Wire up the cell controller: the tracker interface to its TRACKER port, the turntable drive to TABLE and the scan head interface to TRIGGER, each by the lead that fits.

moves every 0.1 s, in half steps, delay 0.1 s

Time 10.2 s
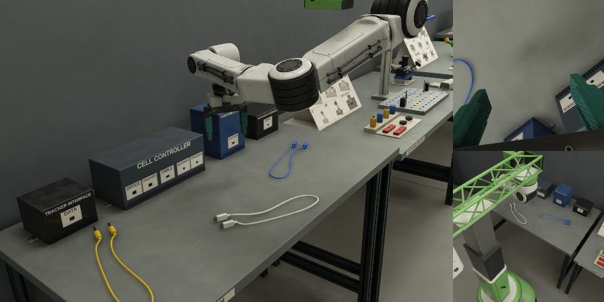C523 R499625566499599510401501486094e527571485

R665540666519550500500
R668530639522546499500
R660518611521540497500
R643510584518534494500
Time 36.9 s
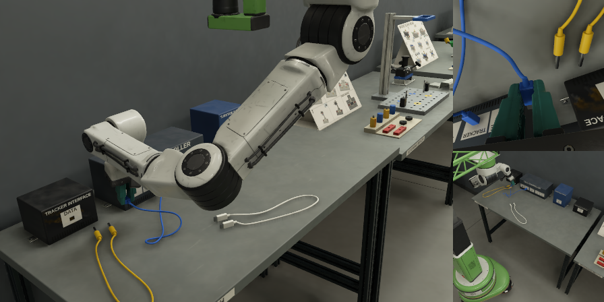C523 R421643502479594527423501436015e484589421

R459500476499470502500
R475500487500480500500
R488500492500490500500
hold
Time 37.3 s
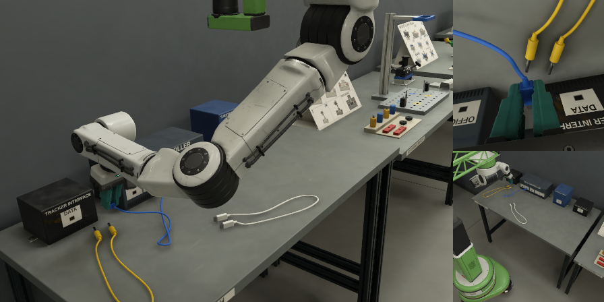C523 R414644498474594522435500424015e483589422

R500498500
hold
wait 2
R494502494
R486506489e497494498
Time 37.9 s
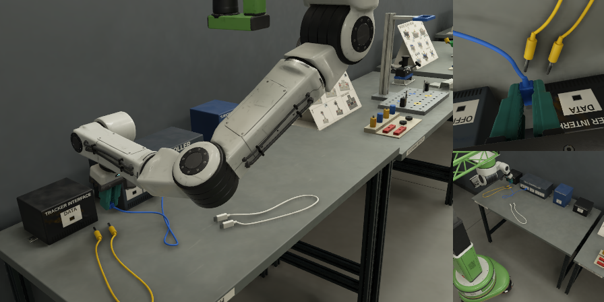C523 R414644498474594522434500425015e483589422

R474512481e494492498
R464518475e493494503
R456522469
R451520469
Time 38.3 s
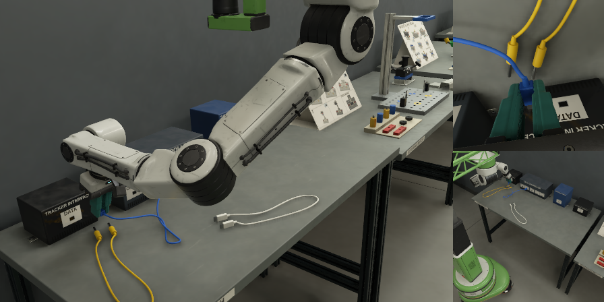C523 R406647493475594522434500425015e482588423

R455518478
R461514487
R472510499
R481506504
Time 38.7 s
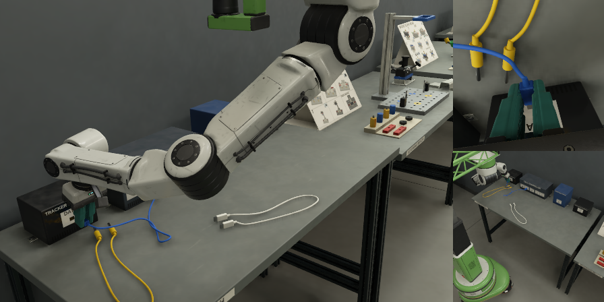C523 R398651490475594522434500425015e479587427

R488502507
R493500503
R498500503
hold
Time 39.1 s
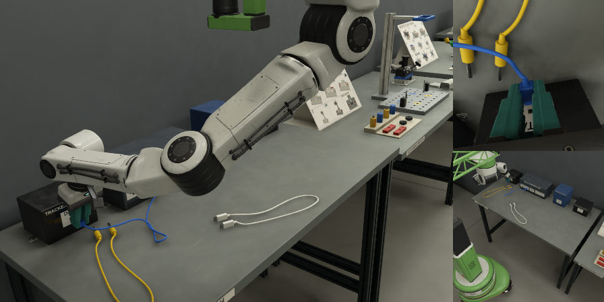C523 R396651491474594522434500425015e478586429

hold
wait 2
R497500501
R493498503
R491498506
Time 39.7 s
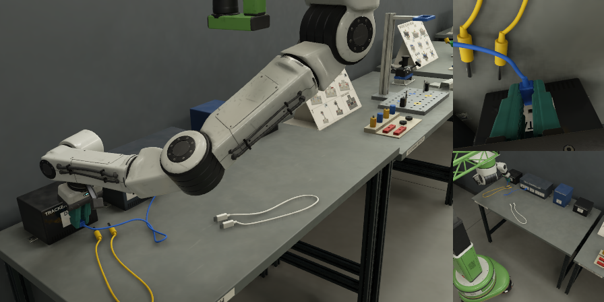C523 R395651491474594522434500425015e477586430

R490500508
R488500511
R484500514
R483500515
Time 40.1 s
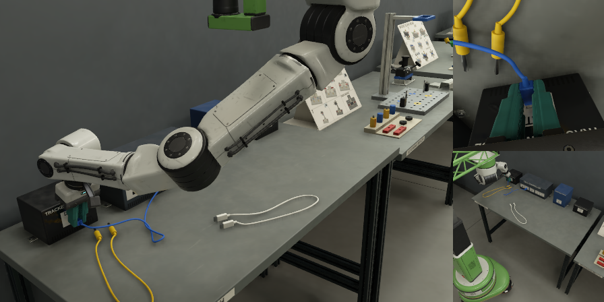C523 R393651493475594522434500425015e475585433

R483500515
R484500514
hold
hold
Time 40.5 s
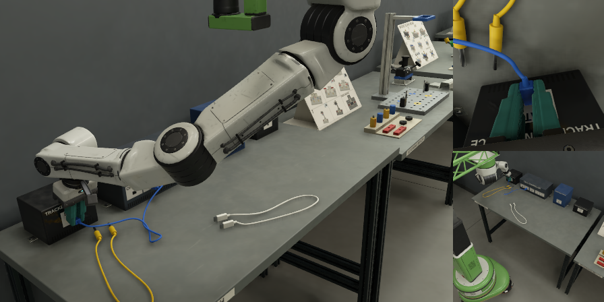C523 R392651494476595521434501425015e474584435

hold
R490500508
R491500506
R495500504
R499500502
R500500500502500504500
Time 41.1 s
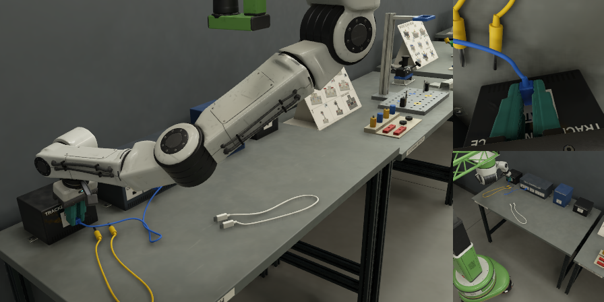C523 R392651494475594522434500425015e474585434

R503500499
R504500498
hold
hold
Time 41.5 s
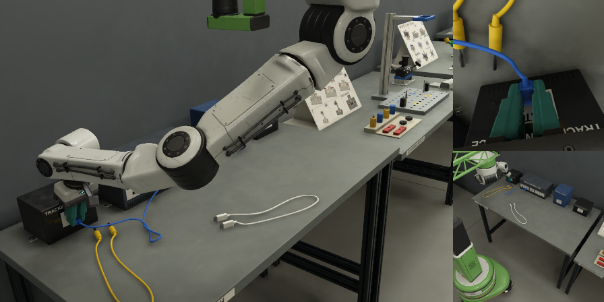C523 R392651494474594523434500424015e475585433

R504500498500500500512
hold
hold
R504498498499500497500
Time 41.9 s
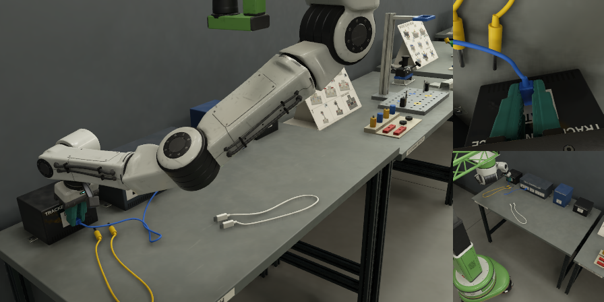C523 R393651494473594523435500424017e476586433

hold
R500500500
hold
hold
